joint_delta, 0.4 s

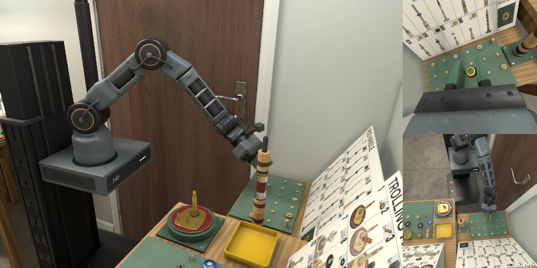R joints -18 42 99 -109 30 -46, 662 105 133, 79 -24 -56, -29 -96 -1, 25. Torso joints 430. Base. Camera 761 -742 567, -33 87 -37, 93 36 1

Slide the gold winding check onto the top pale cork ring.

R546390507698499289475 B500500500
